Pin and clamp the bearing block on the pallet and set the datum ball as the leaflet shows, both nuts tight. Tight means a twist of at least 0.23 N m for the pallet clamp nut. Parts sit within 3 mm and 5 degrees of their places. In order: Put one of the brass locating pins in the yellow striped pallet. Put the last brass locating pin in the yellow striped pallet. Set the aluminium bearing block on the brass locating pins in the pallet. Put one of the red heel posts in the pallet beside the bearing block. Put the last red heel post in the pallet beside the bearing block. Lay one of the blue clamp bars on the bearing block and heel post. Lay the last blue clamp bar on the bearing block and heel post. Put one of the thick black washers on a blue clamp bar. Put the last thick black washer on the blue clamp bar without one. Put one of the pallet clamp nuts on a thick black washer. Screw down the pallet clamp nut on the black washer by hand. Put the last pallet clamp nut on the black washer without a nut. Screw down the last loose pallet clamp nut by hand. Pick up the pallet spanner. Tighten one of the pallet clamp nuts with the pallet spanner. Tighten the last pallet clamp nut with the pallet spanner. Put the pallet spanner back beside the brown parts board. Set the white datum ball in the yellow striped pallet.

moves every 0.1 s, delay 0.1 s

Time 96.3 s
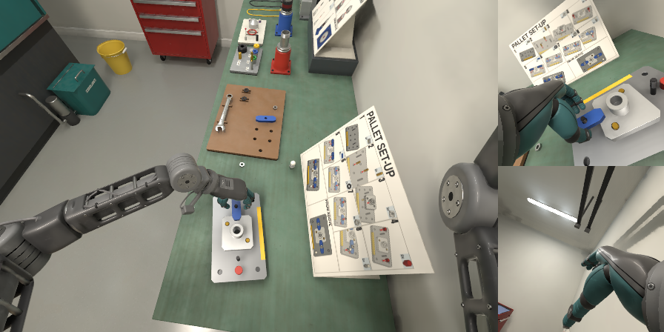C560 R549477343487538592505408538096t515488623i521606624m504606625r487607622e582567278 L489656310505600495401505488041t515481625i524425625m507425625r490460566e386606267 E506560

L505481518500488500500
L507484524500483500500t500498500i500501500m500501500
L508488527500481501500
L508492527500480501500
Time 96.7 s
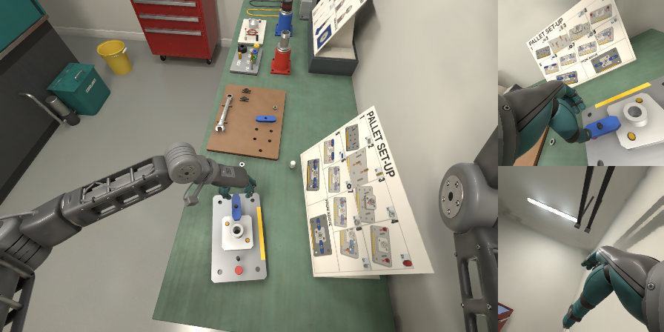C560 R549477343487538592505408538096t515488623i521606624m504606625r487607622e582567278 L491648318506600496405504470039t515480625i524426625m507426625r490460566e388605270 E506560

L509495527501480501500
L509496526501481501500
L508498526501481501500e515499511
L508499527501481501500
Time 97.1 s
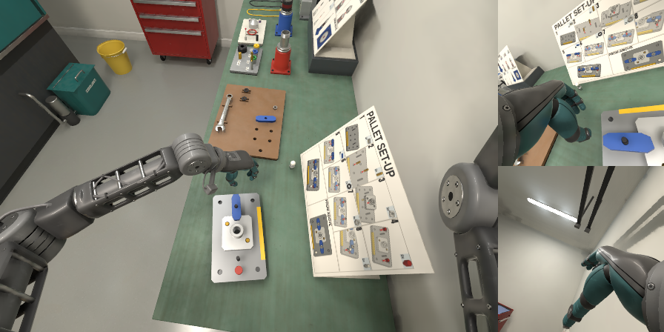C560 R549477343487538592505408538096t515488623i521606624m504606625r487607622e582567278 L495646329505600497417503444038t515480625i524426625m507426625r490460566e394605274 E506560

L508500527501481501500
L509500526500481501500
L509499526500481501500
L508499527501481501500
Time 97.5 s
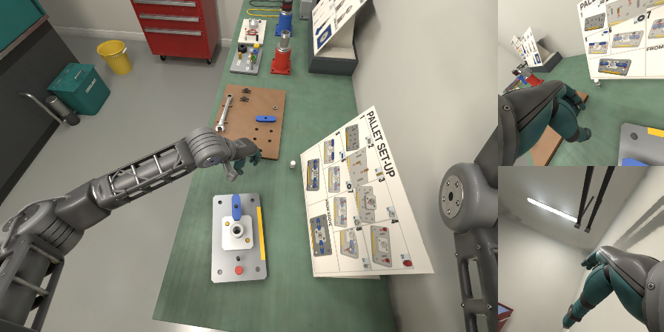C560 R549477343487538592505408538096t515488623i521606624m504606625r487607622e582567278 L498646340504600498435502424038t515480625i524426625m507426625r490460566e403606279 E506560

L508500527501481502500
L509502527500481502500
L509502527500481501500
L508502527501480501500
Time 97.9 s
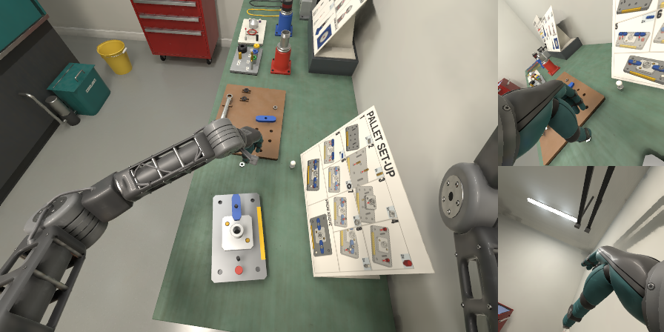C560 R549477343487538592505408538096t515488623i521606624m504606625r487607622e582567278 L502646352503600499459500409038t515480625i524426625m507426625r490460566e414607283 E506560

L508503526501480501500
L509504526500481501500
L509505527500481501500
L507503521500485501500
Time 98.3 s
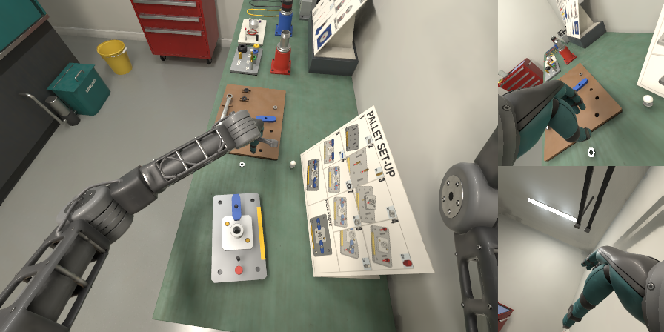C560 R549477343487538592505408538096t515488623i521606624m504606625r487607622e582567278 L505648363502600499486500401038t515480625i524426625m507426625r490460566e429606286 E506560

L503502510
hold
hold
hold
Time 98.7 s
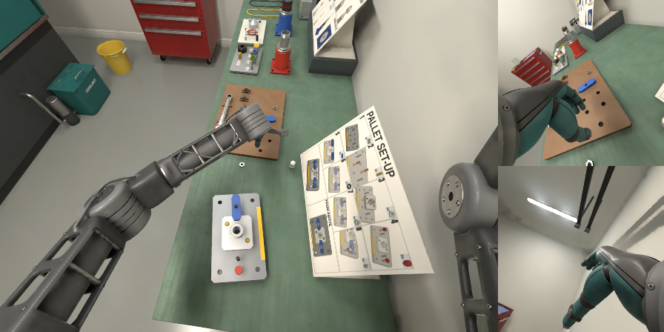C560 R549477343487538592505408538096t515488623i521606624m504606625r487607622e582567278 L506648367501600499496499400038t515480625i524426625m507426625r490460566e432605286 E506560

B504500500
B515500500
B530500501
B544500501
